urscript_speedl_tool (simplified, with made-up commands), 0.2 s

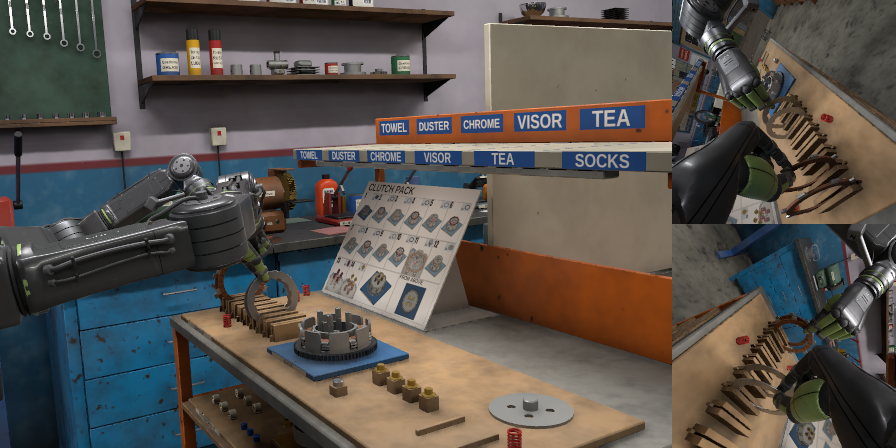R -155 275 1316, 43 87 25, -50 -1 87, 0, tips 15 41 124, 16 53 125, 6 44 72, -10 40 64, -21 40 58. L -233 263 1465, 33 92 18, -48 0 87, 0, tips 15 -39 124, 17 -53 125, 6 -44 71, -10 -41 63, -21 -39 57. Base. Camera 398, -1 14 99, 100 5 0

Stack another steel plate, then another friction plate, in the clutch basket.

right: speedl(in_tool([-0.045, 0.000, -0.113, 0.00, 0.00, 0.00]), a=5)
right: rq_move(255)
right: set_thumb([0.000, 0.000, 0.000])
right: set_index([0.005, 0.003, 0.002])
right: set_middle([0.000, 0.000, -0.012])
right: set_ring([0.000, 0.000, -0.011])
right: set_little([0.001, -0.004, -0.008])
left: speedl(in_tool([-0.036, -0.001, -0.116, 0.00, 0.00, 0.00]), a=5)
left: rq_move(255)
left: set_thumb([0.001, -0.006, 0.001])
left: set_index([0.000, 0.000, 0.000])
left: set_middle([0.000, 0.000, -0.006])
left: set_ring([0.000, 0.000, -0.009])
left: set_little([0.000, -0.005, -0.004])
set_base([0.000, 0.000, 0.00])
